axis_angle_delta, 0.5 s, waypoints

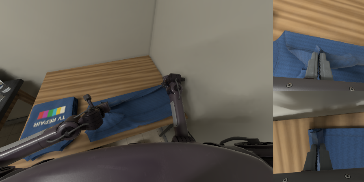R 589 -283 51, 47 -6 -88, -88 -18 -45, 5. L 408 188 132, 69 14 -71, 29 -95 9, 3. Base. Head -5 54. Camera 127 -5 646, 58 -5 -81, -9 -100 0

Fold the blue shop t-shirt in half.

right position: -0.2 0.0 -1.1; rotation: 0.22 -0.97 -0.12 3.6; gripper: 0.5
left position: -3.4 -0.6 -5.5; rotation: -0.39 0.92 0.00 2.2; gripper: 0.5
base: 0.0 0.0 0.0
